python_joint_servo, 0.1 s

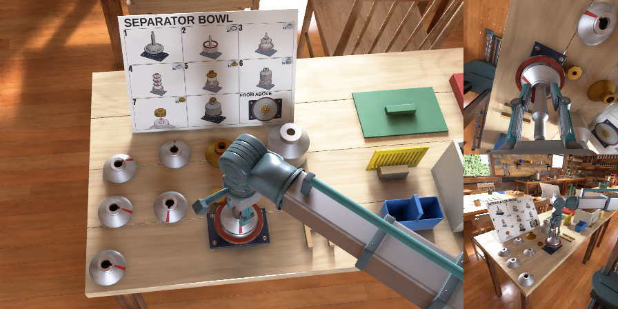R joints 43 88 103 139 0 -88 111, 559 -483 899, 0 0 -100, 44 -90 0, 36. Torso joints 664. Camera 652 -24 1942, -8 -50 -86, -99 11 2
arm.servo_j([0.759, 1.532, 0.103, 0.139, -0.001, -1.532, 1.930])
arm.gripper.move(0.036)
torso.move(0.664)

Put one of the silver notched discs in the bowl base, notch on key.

arm.servo_j([0.759, 1.531, 0.103, 0.139, -0.001, -1.531, 1.930])
arm.gripper.move(0.056)
